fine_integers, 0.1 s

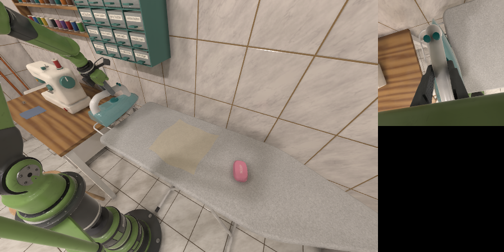R 415 202 1024, 34 0 -94, 0 -100 0, 29. Camera 72 -440 1390, 63 35 -70, 49 -87 0
41504,20183,102363,-30937,6,-5430,2913

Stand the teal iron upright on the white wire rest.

40798,22657,100963,-30954,198,-5427,13
